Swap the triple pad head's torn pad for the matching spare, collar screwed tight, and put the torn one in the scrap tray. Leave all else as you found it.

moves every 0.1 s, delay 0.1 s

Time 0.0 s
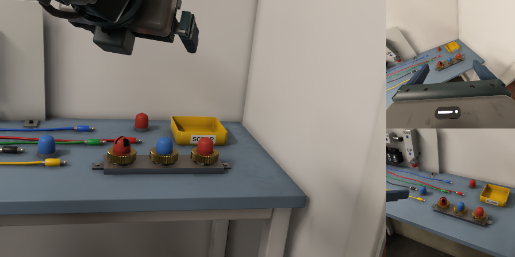C519 R487522392518539590598504479110e413463290

hold
R500502505500499501500
R500506513499497502500
R500514527496492504500
R500522541493488506500
R499531551489486508500
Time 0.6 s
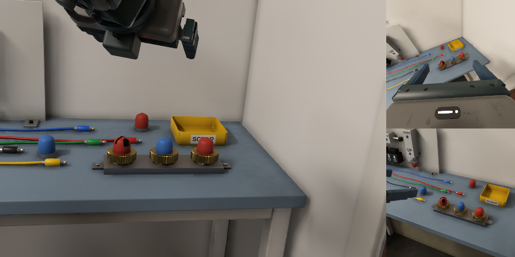C519 R487525400509543590599507486110e419462295

R496536554485485509500
R492539552480486509500
R489540550476487508500
R485541549472489507500
R483542547469492505500
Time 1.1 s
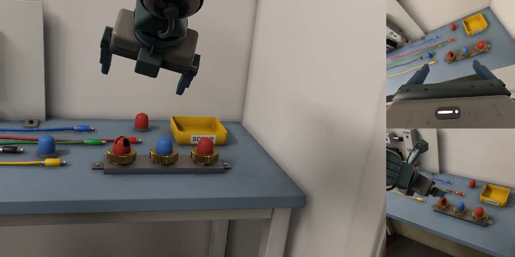C519 R483545427480570569597522506110e443465322

R482541544466496501500
R481539542464501496500
R482536540465506490500
R484532539469510485500
R488523530478511484500
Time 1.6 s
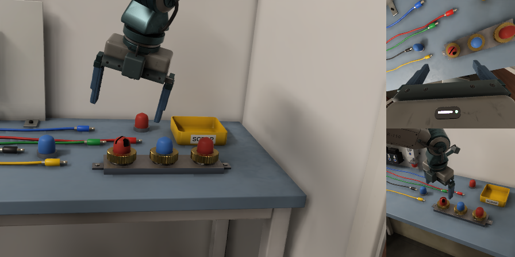C519 R473565449484597516598517492110e447484360

R492513519487508488500
R497505508495504493500
R500501503
hold
hold
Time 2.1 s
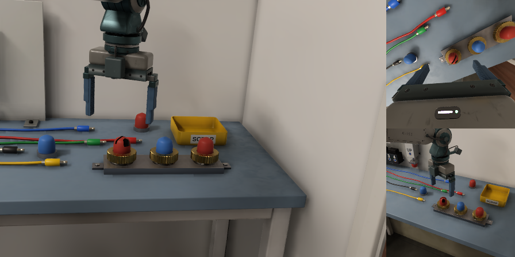C519 R470570457500600500598500481110e439498376

hold
R500500500
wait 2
R501503499500501500488
R503507498500501500465
R505517497500501500500
R505527496500501500500
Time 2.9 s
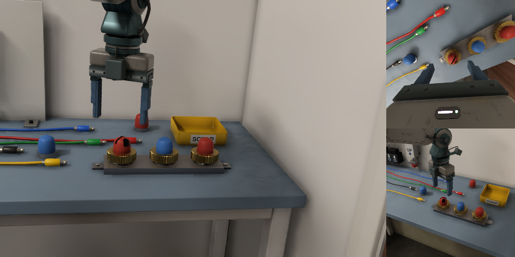C519 R471572456500600500598500481075e439498376

R504532497
R502531498
R500526499
R500520500
R500512500
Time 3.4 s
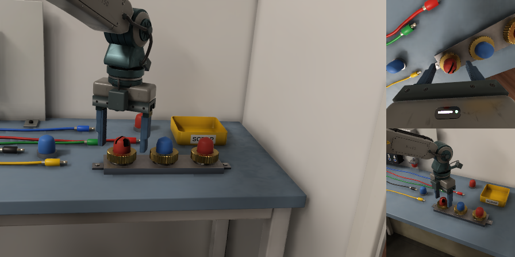C519 R472585455500600500598500480075e440501378

R500506500
hold
hold
R500500500500500500460
R500500500500500500460
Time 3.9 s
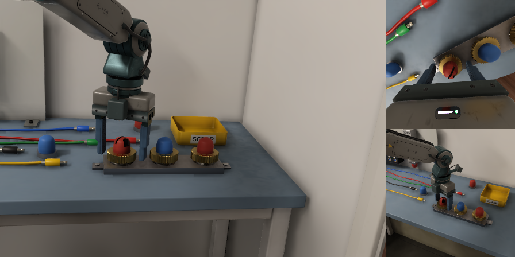C519 R472589455500600500598500480075e440502379

R500500500500500500460
R500500500500500500490
R500500500500500500490
R500500500500500500490
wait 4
R500500500500494500500
R500500500500485500500
R500500500500468500500
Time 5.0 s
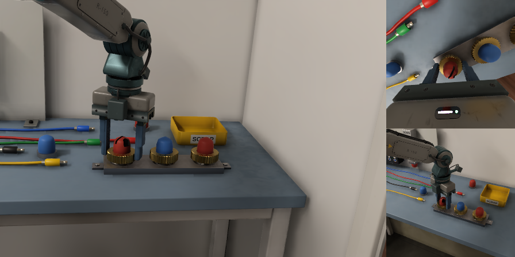C519 R472590455500600500598500482058e440502379

R500500500500452500500
R500500500500443500500
R500500500500441500500
R500500500500441501500
R500500499500442501500
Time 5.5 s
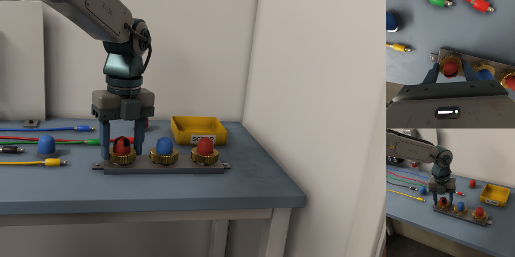C519 R472589455500600500581500559058e445501377

R500500499500442501500
R500500499500441501500
R500500499500441501500e518502495
R500500500500441501500
R500500500500441501500
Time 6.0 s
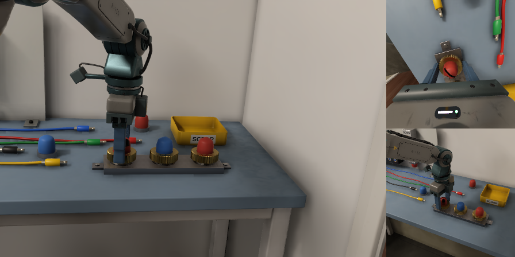C519 R472589455500600500488500599058e452501375

R500500500500441501500
R500500500500441500500
R501500500500441500500
R501500500500441501500
R501500500500442501500
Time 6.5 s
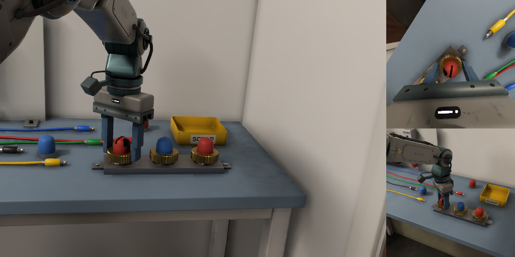C519 R472589455500600500407500538058e459503373

R500500500500442501500e517506496
R500500500500441501500
R500500500500441501500
R500500500500441502500
R500500500500441502500
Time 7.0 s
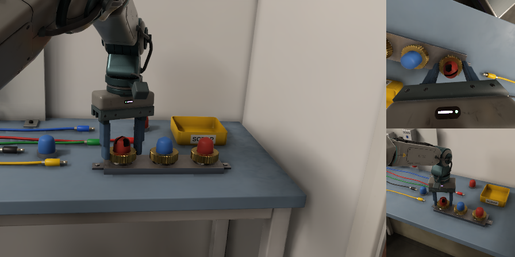C519 R472589455501600500415501447058e467505371

R500500500500441501500
R500500500499441501500
R500500500499441501500
R500500500499441501500e513512498
R500500500500442500500
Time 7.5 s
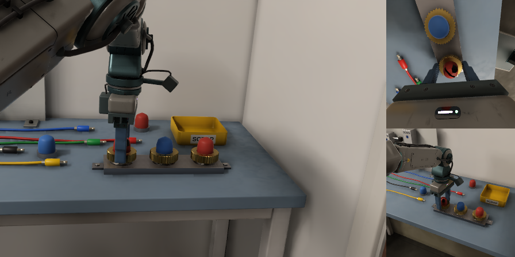C519 R472589455500600501516501401058e473509370

R500500500500442500500
R500500500500442500500
R500500500500446501500
R500500500500453501500
R500500500500467500500e507508499
